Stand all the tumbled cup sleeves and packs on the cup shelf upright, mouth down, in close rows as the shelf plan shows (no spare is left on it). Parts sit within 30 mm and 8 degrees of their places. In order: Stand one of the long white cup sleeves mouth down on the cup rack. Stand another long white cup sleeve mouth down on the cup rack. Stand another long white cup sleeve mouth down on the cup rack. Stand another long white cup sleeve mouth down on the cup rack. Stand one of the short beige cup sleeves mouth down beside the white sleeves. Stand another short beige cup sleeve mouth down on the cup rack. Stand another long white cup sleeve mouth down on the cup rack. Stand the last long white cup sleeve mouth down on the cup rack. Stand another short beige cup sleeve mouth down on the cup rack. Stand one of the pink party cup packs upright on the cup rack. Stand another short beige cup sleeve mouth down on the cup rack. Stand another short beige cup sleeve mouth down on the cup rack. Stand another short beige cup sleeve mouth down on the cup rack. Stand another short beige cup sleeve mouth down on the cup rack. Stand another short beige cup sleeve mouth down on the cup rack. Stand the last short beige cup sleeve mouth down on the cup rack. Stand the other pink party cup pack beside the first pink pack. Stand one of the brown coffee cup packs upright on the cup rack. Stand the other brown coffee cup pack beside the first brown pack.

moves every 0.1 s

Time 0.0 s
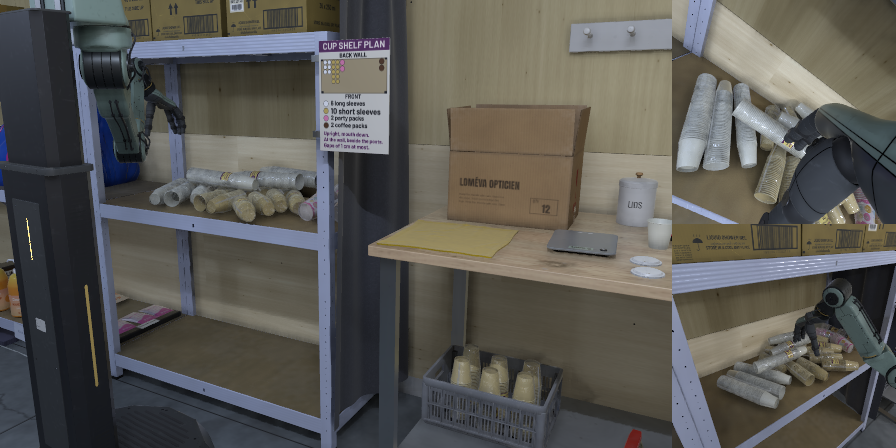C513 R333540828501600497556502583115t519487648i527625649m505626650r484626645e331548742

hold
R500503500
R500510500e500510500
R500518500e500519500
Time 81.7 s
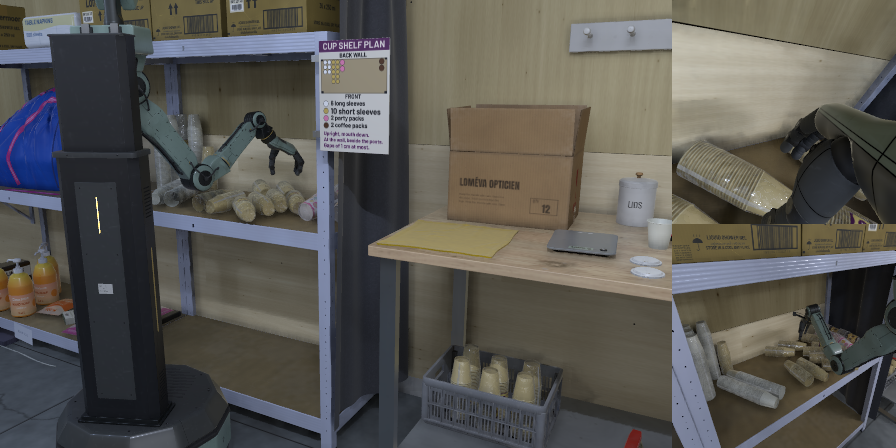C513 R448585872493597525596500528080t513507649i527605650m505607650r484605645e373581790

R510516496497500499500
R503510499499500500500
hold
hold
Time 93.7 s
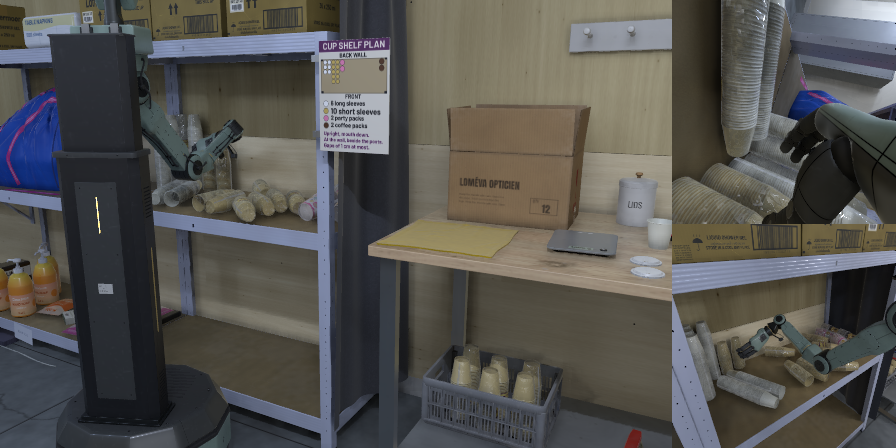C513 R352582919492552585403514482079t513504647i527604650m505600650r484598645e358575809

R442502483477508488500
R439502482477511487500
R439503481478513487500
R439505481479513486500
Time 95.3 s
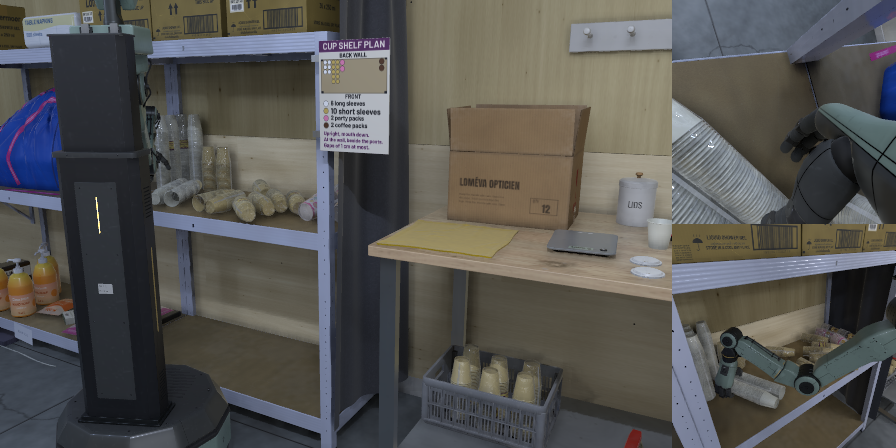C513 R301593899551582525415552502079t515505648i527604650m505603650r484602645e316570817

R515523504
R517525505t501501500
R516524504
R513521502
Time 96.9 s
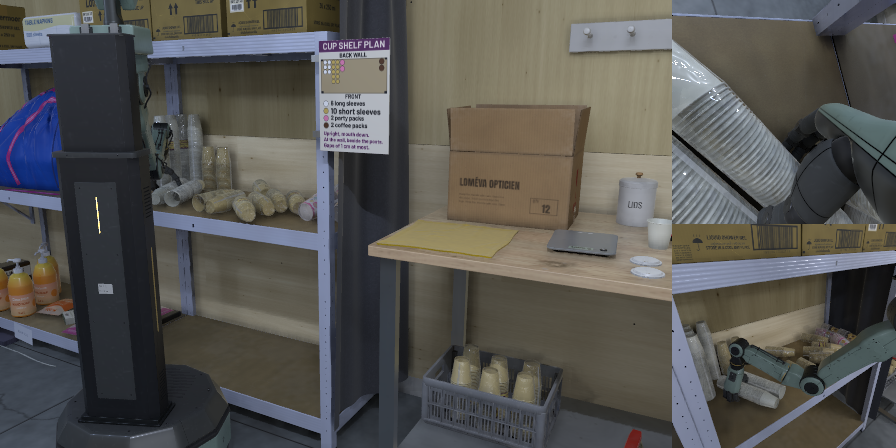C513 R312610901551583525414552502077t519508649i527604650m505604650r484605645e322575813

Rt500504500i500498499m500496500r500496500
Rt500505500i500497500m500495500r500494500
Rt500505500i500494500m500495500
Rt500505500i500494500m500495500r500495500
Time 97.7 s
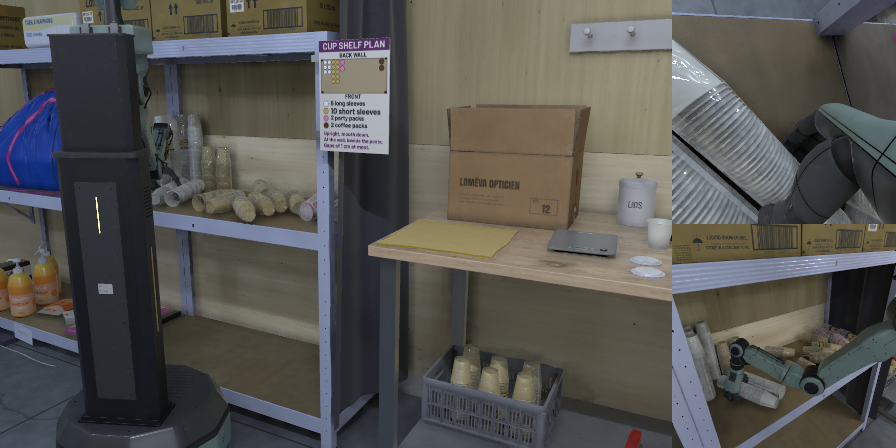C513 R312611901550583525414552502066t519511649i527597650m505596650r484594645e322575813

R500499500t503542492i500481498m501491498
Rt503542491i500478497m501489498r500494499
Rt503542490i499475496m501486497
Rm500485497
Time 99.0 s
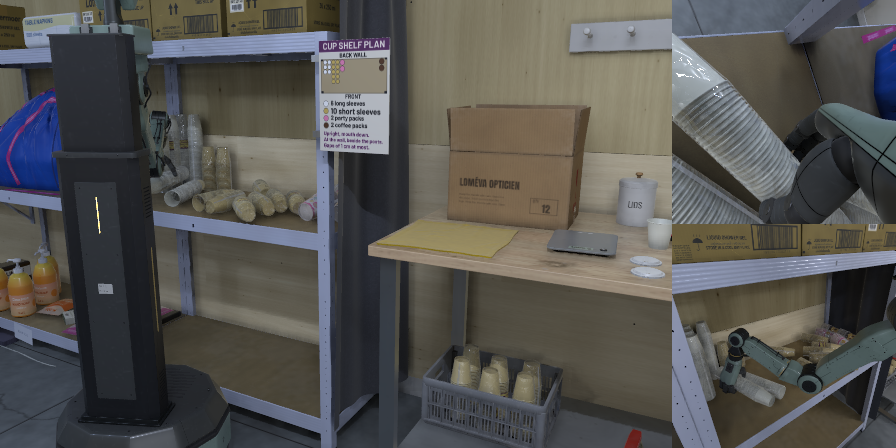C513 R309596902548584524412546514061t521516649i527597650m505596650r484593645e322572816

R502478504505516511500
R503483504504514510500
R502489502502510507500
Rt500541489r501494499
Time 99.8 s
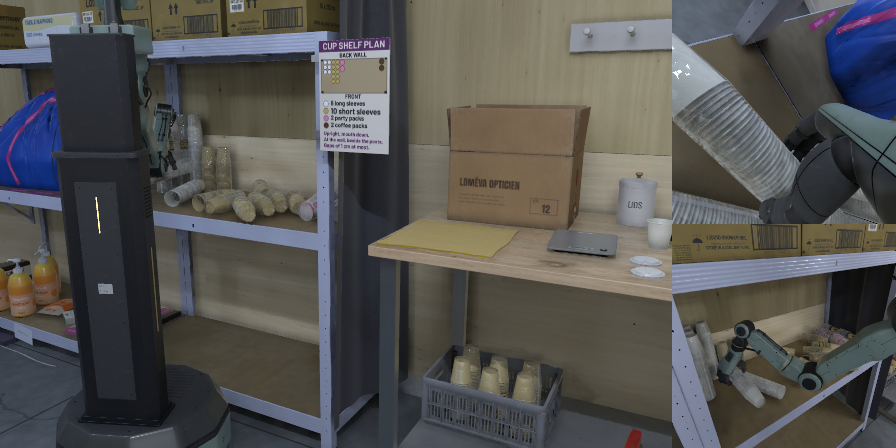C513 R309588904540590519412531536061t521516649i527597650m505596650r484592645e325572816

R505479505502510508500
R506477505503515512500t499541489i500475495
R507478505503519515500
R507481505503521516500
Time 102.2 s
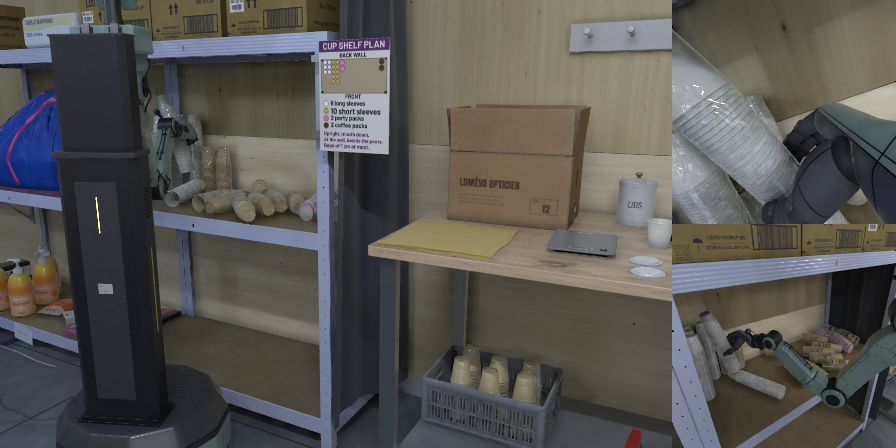C513 R323555924452548573576481563061t517516648i528596650m505596650r484592645e329590792

R499508516506518516500
R499512517506517514500
R499517518506516512500
R500523520505515509500
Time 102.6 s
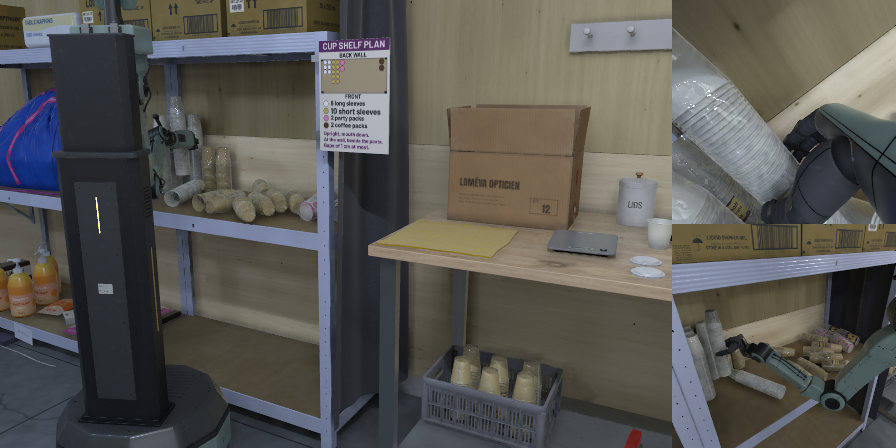C513 R324560932464531588592495540061t518516649i528596650m505595650r484591645e324589793

R500528521503515505500t506542490
R499530520502513501500
R498530518500510497500
R499524516499506496500
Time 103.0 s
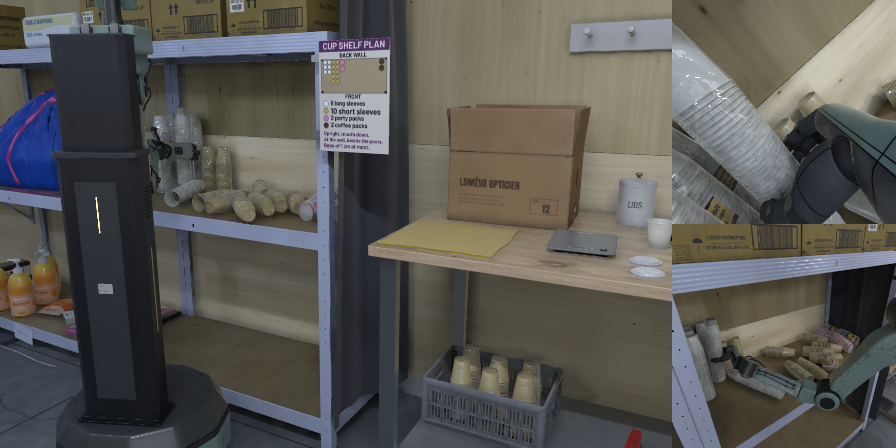C513 R324573941480528594598496522061t520516649i528596650m505595650r484591645e320586799

R499516513499503498500
R499508508
R500503503
R500500500
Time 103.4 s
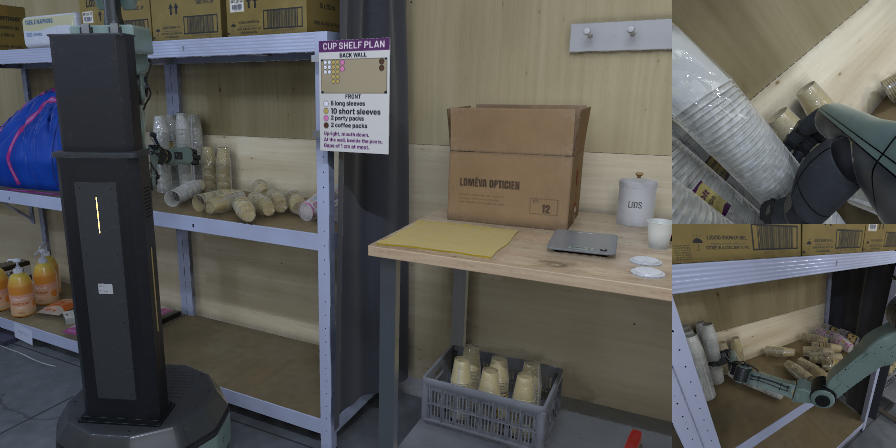C513 R323578945483528594598494519061t520516649i528596650m505595650r484591645e319583802

hold
hold
R500500501499500499500
R500502502497500499500
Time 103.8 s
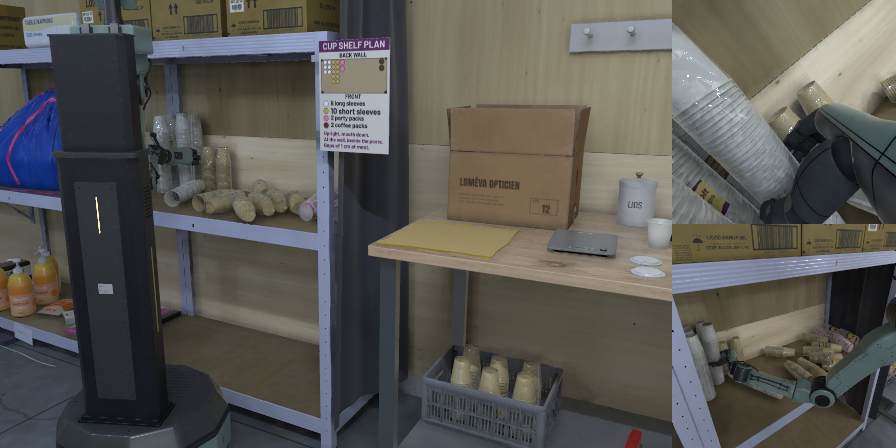C513 R323578945484530594598494519061t520516649i528596650m505595650r484591645e318583802

R499503503496500500500
R499503503496500500500
R499503502497500499500
R499503501
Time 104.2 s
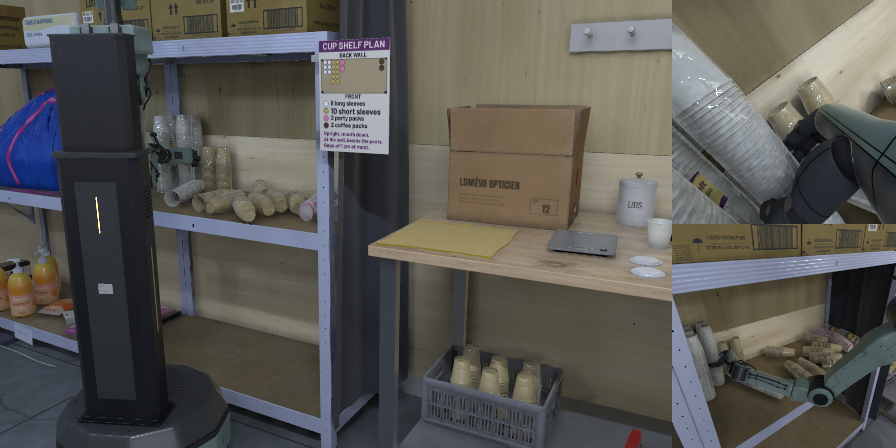C513 R323580946484535592598494519061t520516649i528596650m505595650r484591645e318581804

R499503500
R500503500
R501503500
R501504499
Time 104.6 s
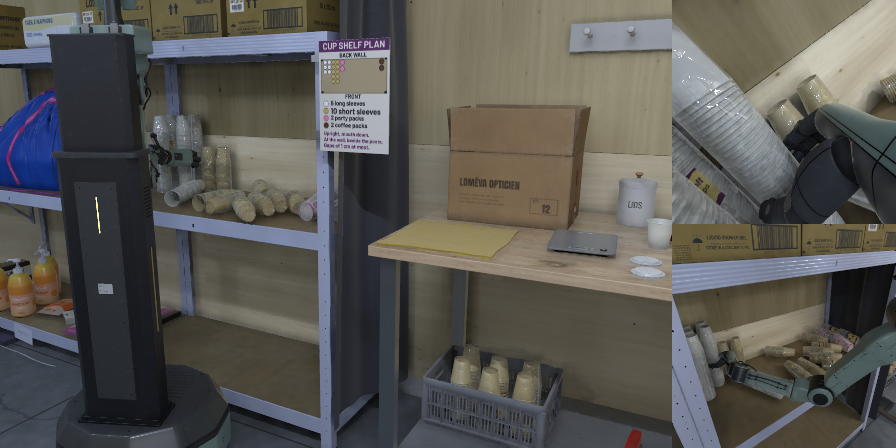C513 R323581947484535592598494519061t521516649i528596650m505595650r484590645e318581804

R500499500
R499499500
hold
hold
hold
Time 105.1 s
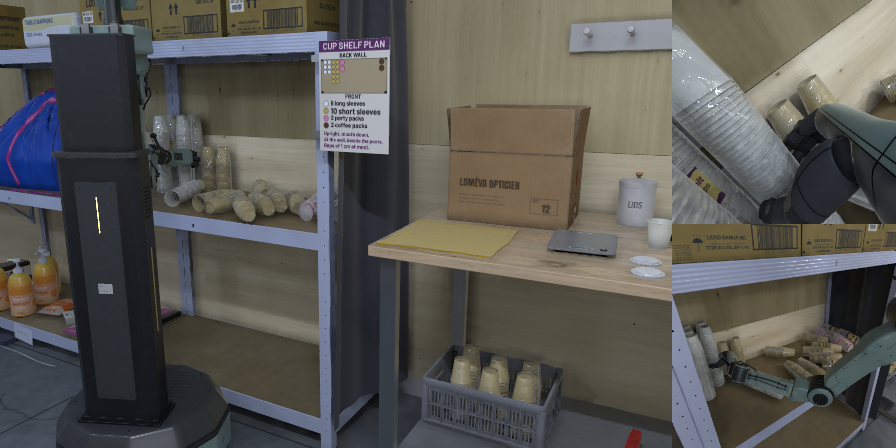C513 R323581947484535592598494519061t521516649i528596650m505595650r484590645e318581804

hold
Rt497507499i500510500m500511500r500511500
Rt493482499i500517499m500513500r501514500
Ri500517499m500514500r501515500
Rt496480499i500513499m500510500r500509500
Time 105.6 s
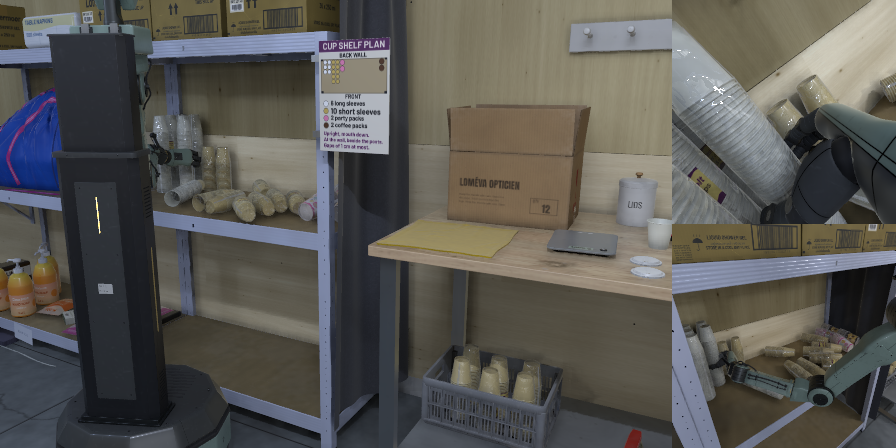C513 R323581947484535592598494519085t515505649i528611649m505607650r485603645e318581804

Rt499494499i500499500m500501500r499500500
Rt500502500i500493501m500496500r499496500
Rt501507500i500491501m500494500
Rt501508500m500496500r500497500
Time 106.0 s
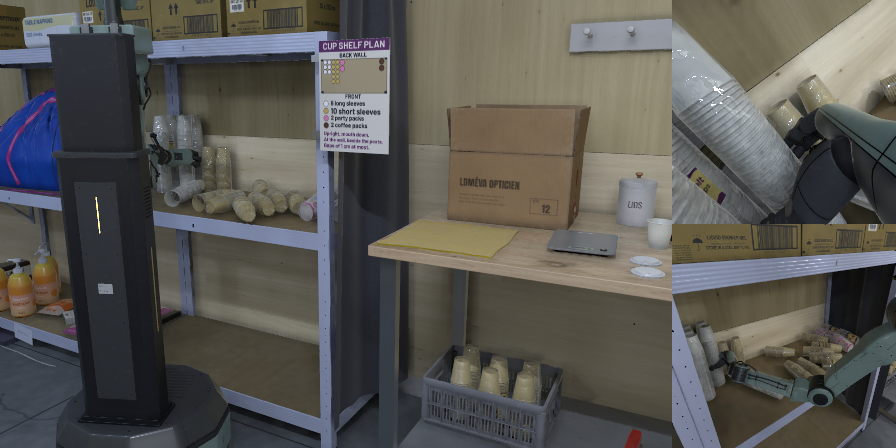C513 R323581947484535592598494519087t514501648i528609650m505607650r484602645e318581804

Rt500505500
Rr500499501
hold
hold
R502498488
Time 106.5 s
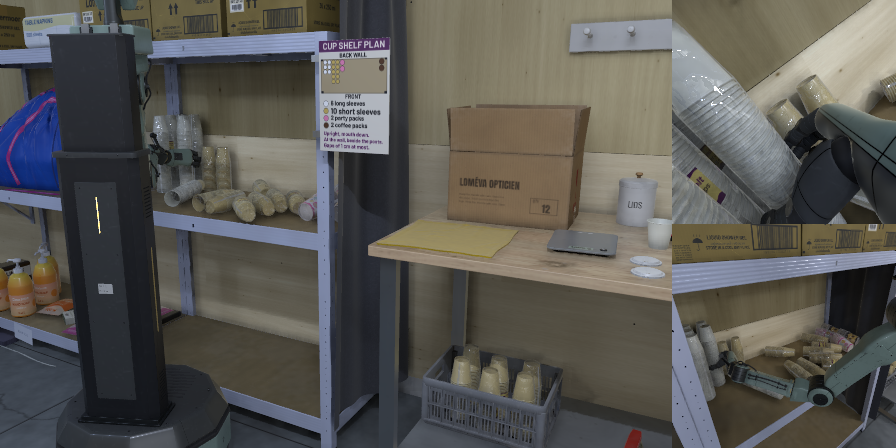C513 R323581946484535592598494519081t515506648i528607650m505605650r484601646e318581804

R504496475
R506495464499499499500
R507493460498497498500
R507494468495492495500
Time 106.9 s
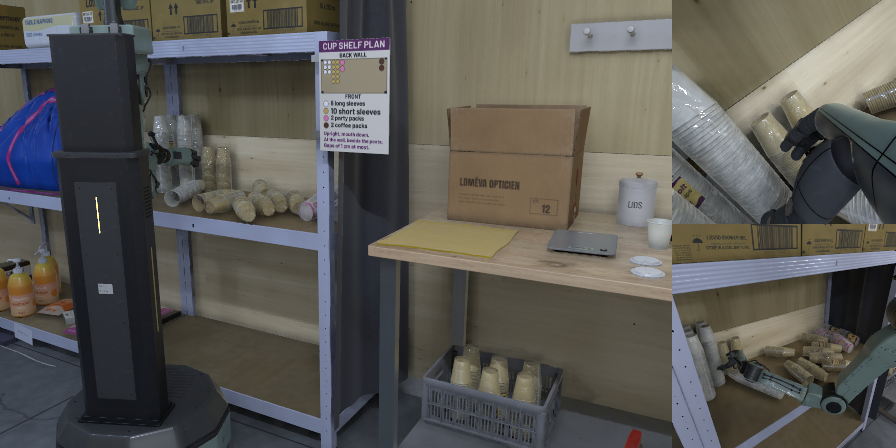C513 R325579930481538591597492523081t515506648i528607650m505605650r484601646e321590792

R506495479492488491500
R506496487491485488500
R506496491492484488500
R505496492492483488500
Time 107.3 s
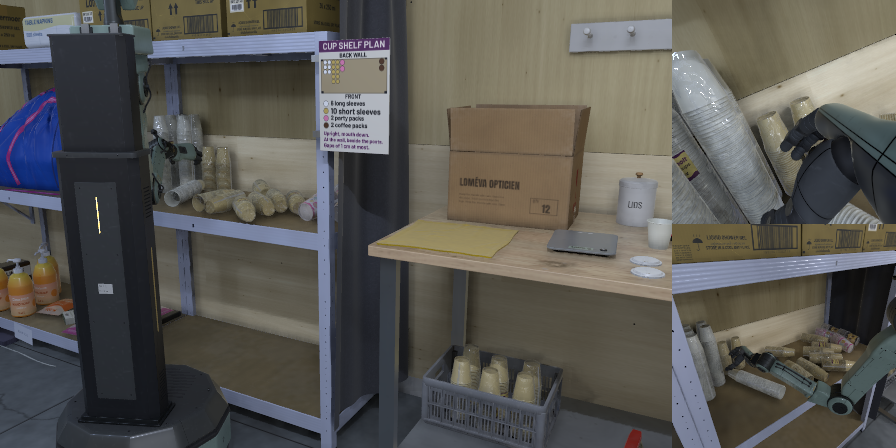C513 R327577925470553579587481546081t515506648i528607650m505605650r484601646e326593785

R505496492493483488500
R505497493493482488500
R505498494494481487500
R505498495495481487500
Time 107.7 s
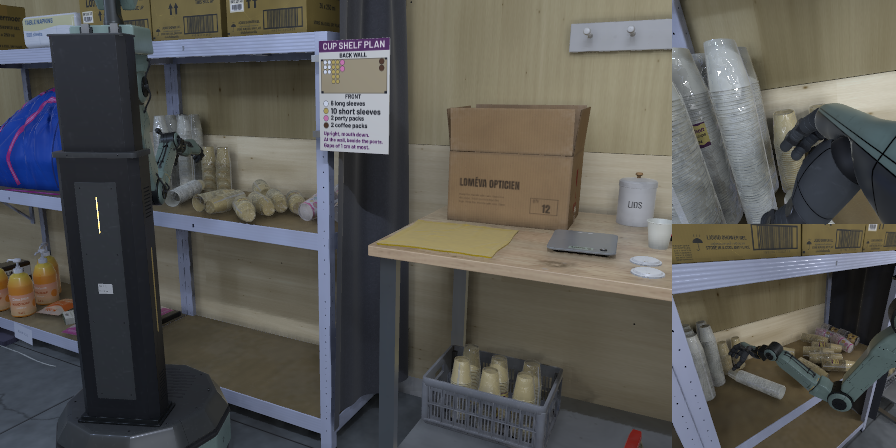C513 R328576922462567563565471570081t515506648i528607650m505605650r484601646e331593785

R505498495495480487500
R505498495495478486500
R506497495496477486500
R506499494497476487500
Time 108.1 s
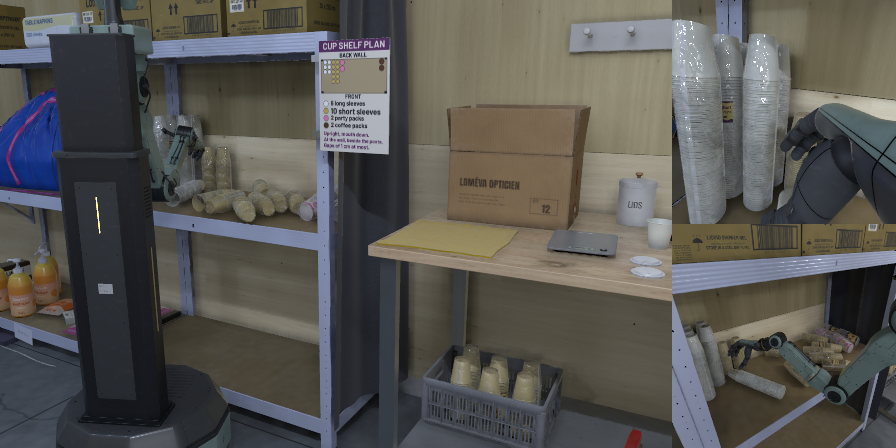C513 R329576919459579545531466589081t515506648i528607650m505605650r484601646e336591790

R506499494498475487500
R506500494499475487500
R506500494499475488500
R506501494499474488500
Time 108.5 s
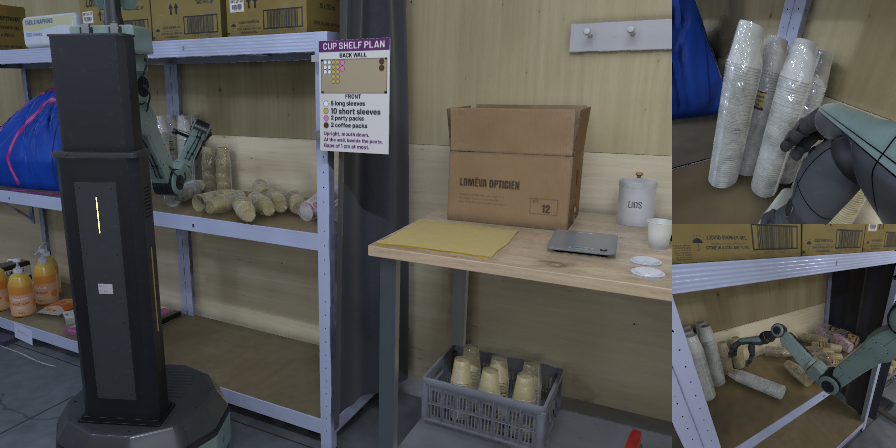C513 R331576915462588529489465593081t515506648i528607650m505605650r484601646e343586797

R506501494500474489500
R506501494500474490500
R505501494501474490500
R505502494501473490500
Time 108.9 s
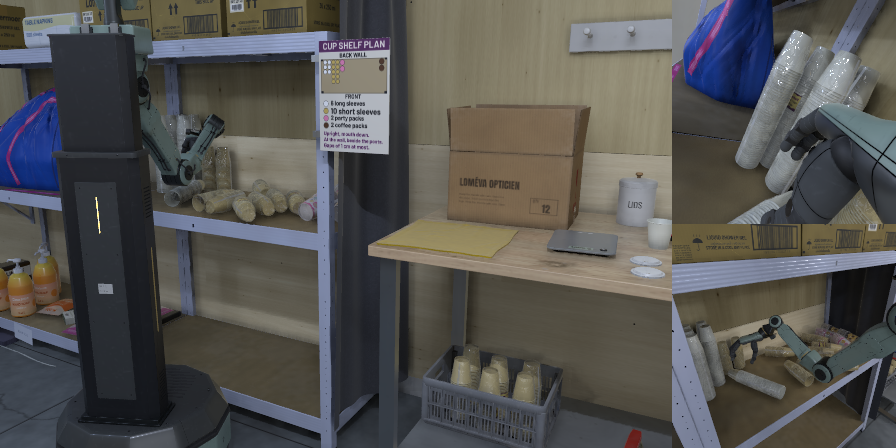C513 R333578911467593516447468579081t515506648i528607650m505605650r484601646e350579806

R505503494501473490500
R505503494502474491500
R505503493502474492500
R504504493502473492500
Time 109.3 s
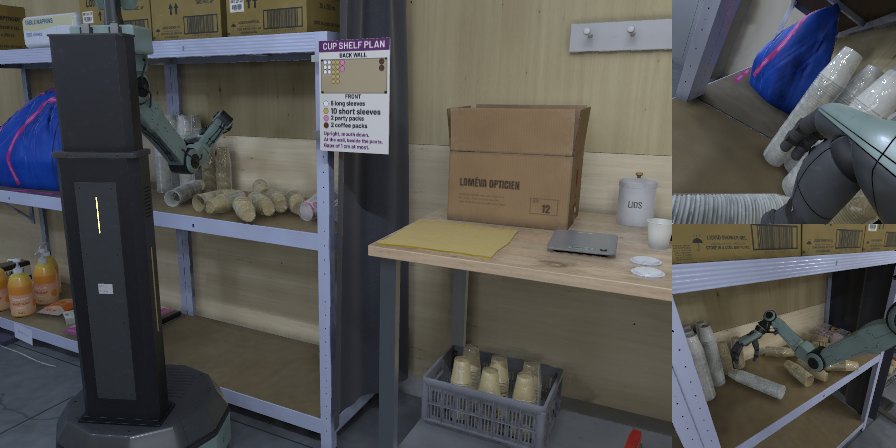C513 R335579907476597508416475549081t515506648i528607650m505605650r484601646e355569816

R504506493502473492500
R503508494502475493500
R502509494502479495500
R500512495501483496500
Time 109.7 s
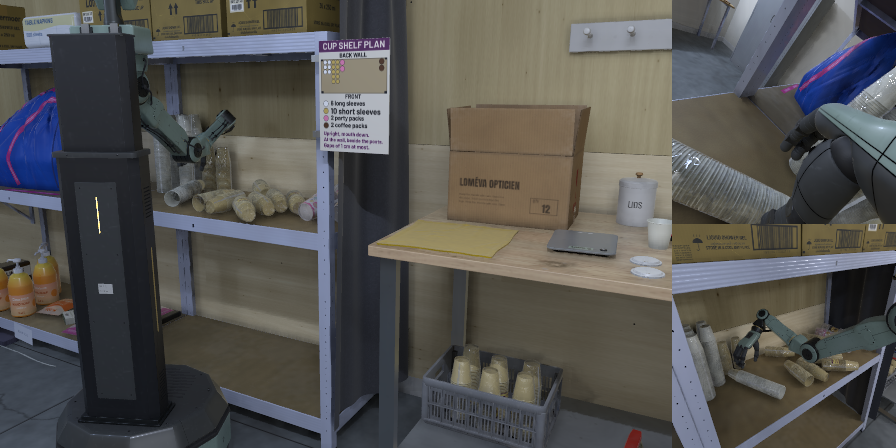C513 R337584903482598504403482515081t515506648i528607650m505605650r484601646e356560824

R498517496501488497500
R498515498501493498500
R499508499
hold
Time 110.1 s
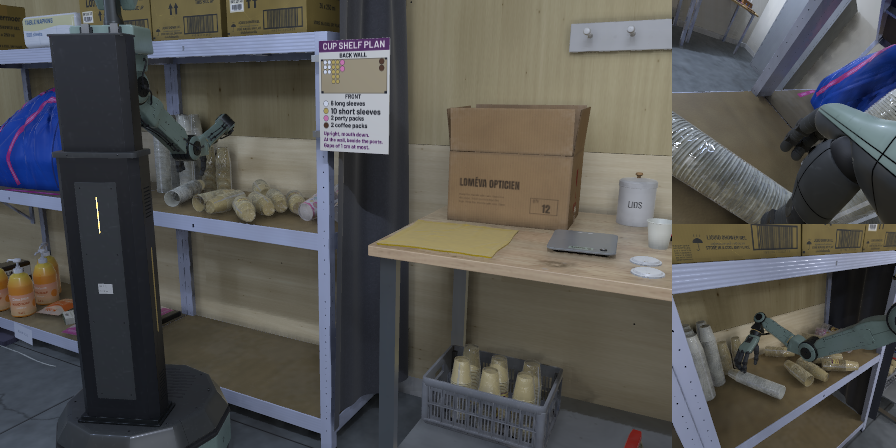C513 R337589902484599504401484505081t515506648i528607650m505605650r484601646e355558825

hold
R499511500t505497501i500502500m500504500r500508500
R498524501
R497530501500501499500
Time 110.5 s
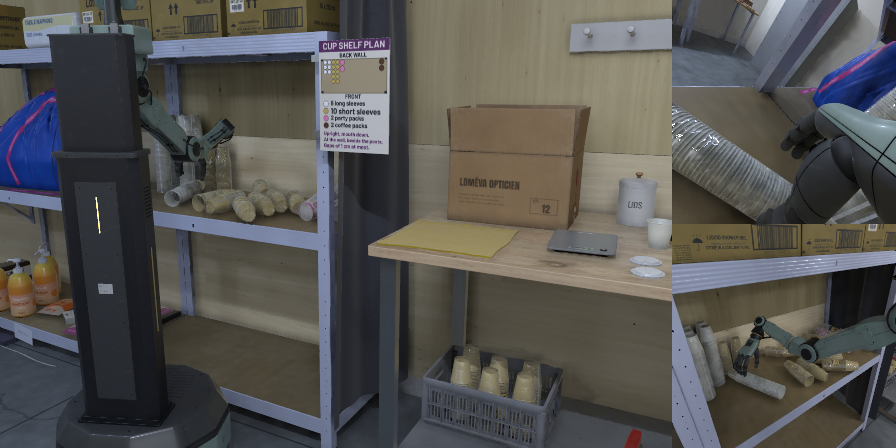C513 R336596902484599503401484506086t519504649i528608650m505608650r484608646e355559824

R497530501
R497527501
R497523501
R497519500
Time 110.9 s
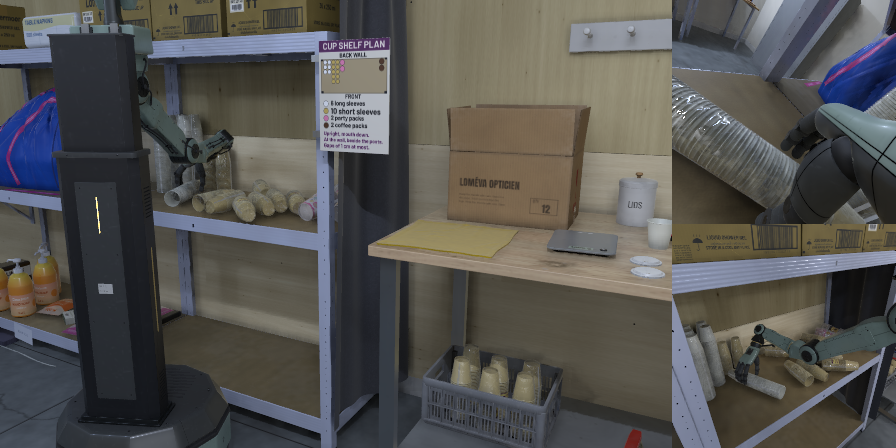C513 R335607903485599503401485506086t519503649i528608650m505609650r484609646e353560824

R497514500
R498507500
hold
hold
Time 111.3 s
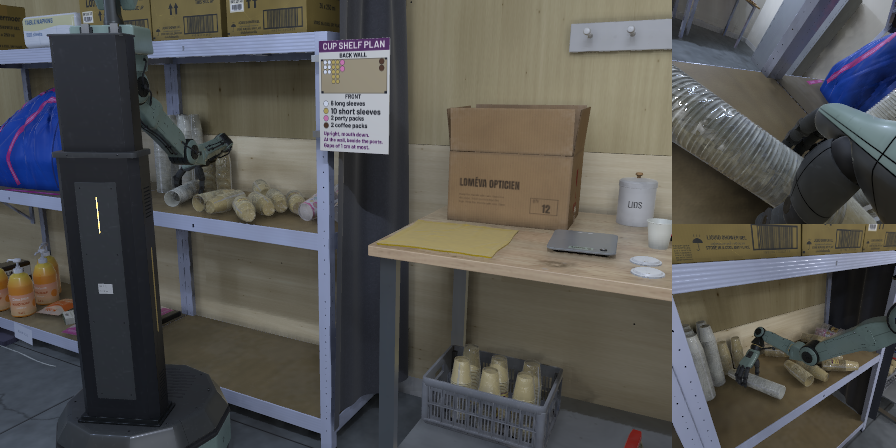C513 R334610903485599504401485507086t519503649i528608650m505609650r484609646e353561823

hold
Rt500501500m500498500r500499500
Rt500505500i499496500m500495500r500496500
hold
Ri500496500m500495500r500496500
Rt500504500i500496500m500495500r500496500
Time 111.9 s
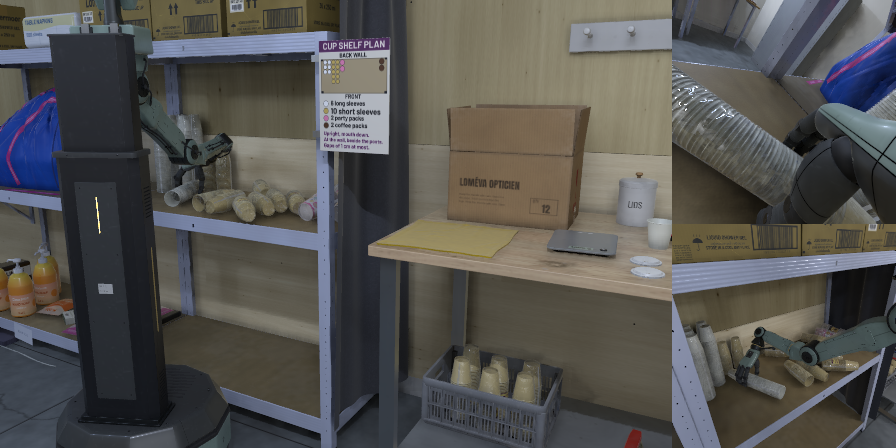C513 R334610903485599504401485507078t520508649i527605650m505604650r484605646e353561823

Rt500504500m500495500r500496500
Rt500504500i500496500m500495500r500495500
Rt500504500i500496500m500499500r500495500
Rt500504500i500496500m500501500r500495500
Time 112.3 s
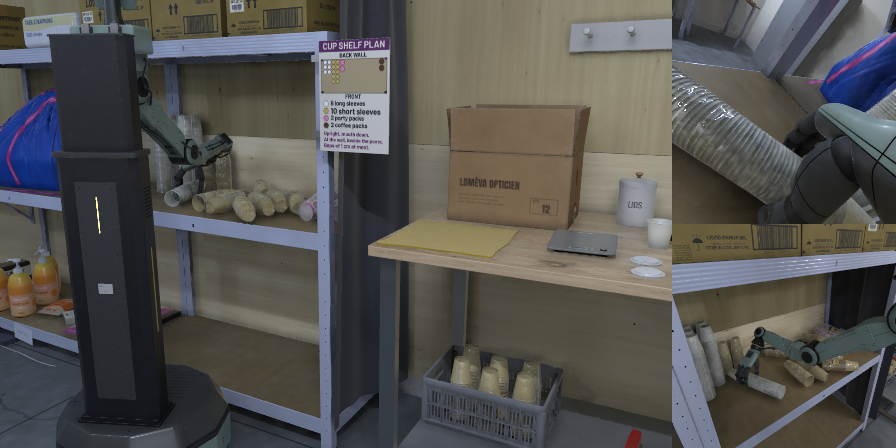C513 R334610903485599504401485506068t520512649i527600650m505599650r484599646e353561823

Rt500504500i500496500r500495500
Rt500499500i500495500r500500499
Rt500507500i500497500m500497500r500499499
Rt501523497i500489499m500493499r500497499
Rt502539492i500481497m500489498r500495500
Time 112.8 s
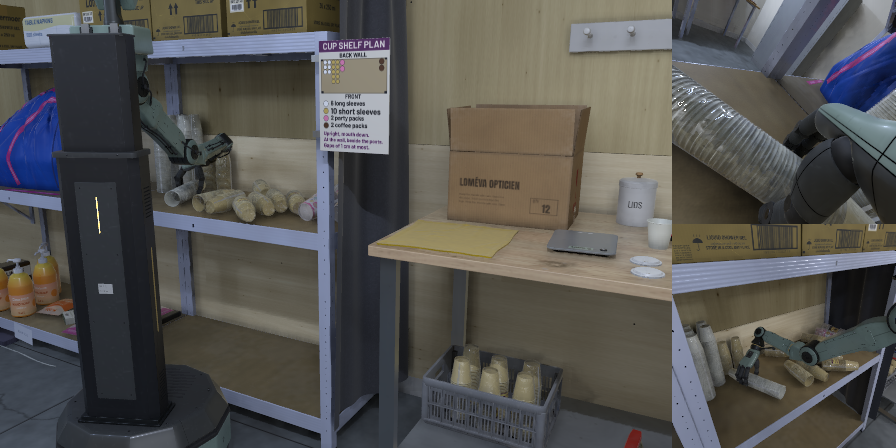C513 R334610903485599504401485506067t520513649i527597650m505599650r484598645e353561823

Rt503541491i500478496m500489498r500494500
R500498500t503542490i500475495m500486497
R501489500i500474495r500493499
R502480500
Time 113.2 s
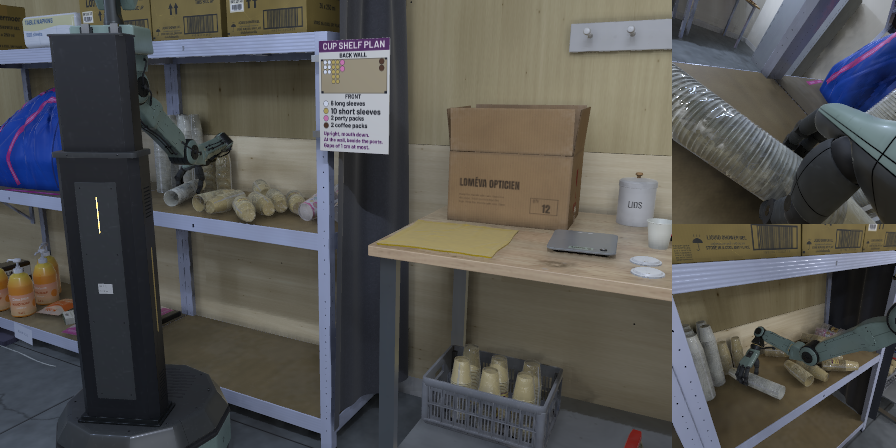C513 R334608903485599504401485506061t520516649i527596650m505596649r484597645e353561823

R503474498502500502500i499476496
R503471495505500504500
R503472494510499506500
R504475494514497508500
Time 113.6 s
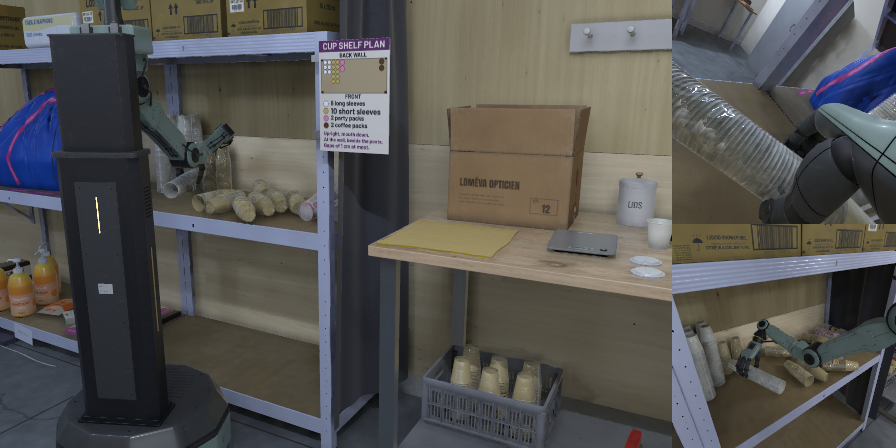C513 R336596901480597513402479504061t521516649i527596650m505596649r483596645e355565820

R503478495514497507500
R502482498512497505500t501542489m501488498
R500490499507498503500
hold
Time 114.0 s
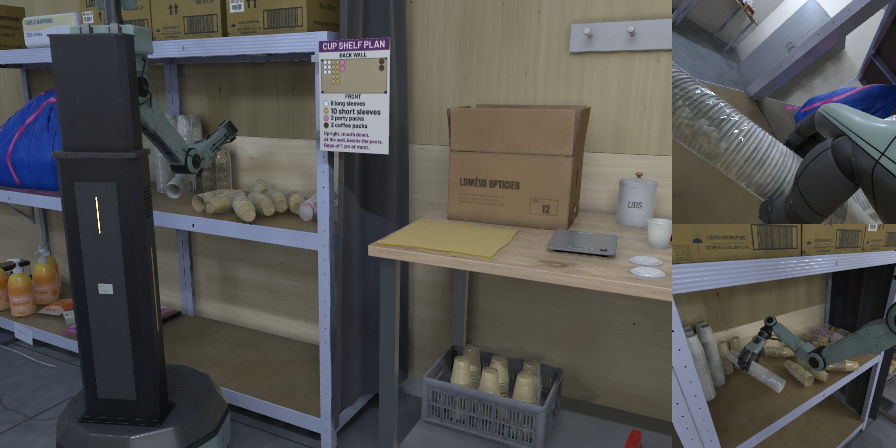C513 R336589900472591529404472496061t521516649i527596650m505596649r483596645e356569815

hold
hold
R500487502506499500500
R499474505514499501500t500541490r501494500
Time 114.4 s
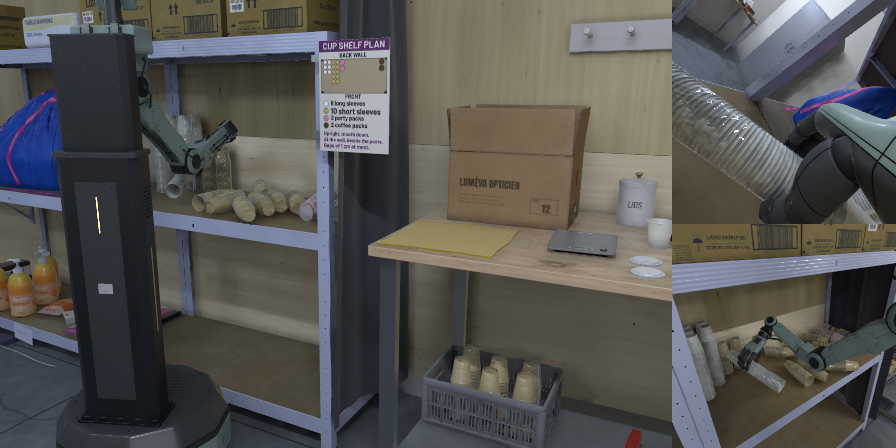C513 R336587901471590532404472494061t521516649i527596650m505596649r483596645e356570815

R498470506520499502500
R497471506523499502500
R494472508526500501500
R491474510528500500500
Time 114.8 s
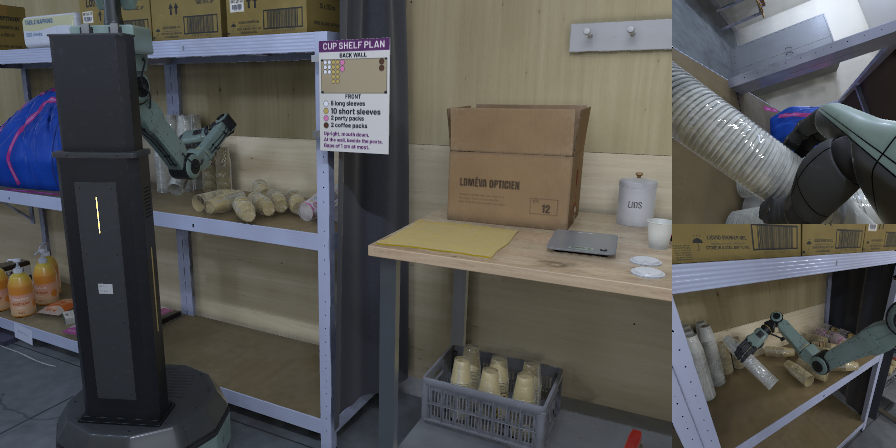C513 R335574905469573561405474484061t520516649i527596650m505596650r484596645e356574810

R486476511528498498500
R483478512528498496500
R480483515528498494500t499541490
R477488518527498493500
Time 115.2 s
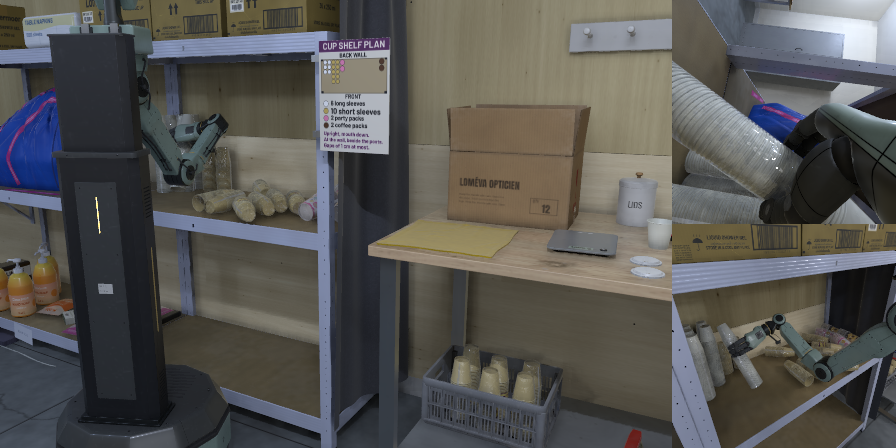C513 R328565912471542586404489473061t520516649i527596650m505596650r484596645e351579806

R473495520526500495500
R472501521524501496500
R475508520521502498500
R480512519517502501500
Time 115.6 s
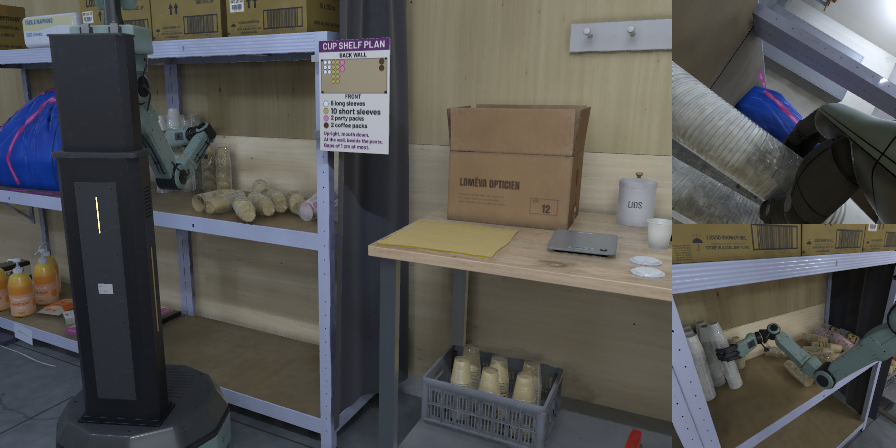C513 R316564922473510596404506473061t520516649i527596650m505596650r484597645e344583803

R486516517510502501500
R492514515505502501500
R496508508
R499502502500500500500
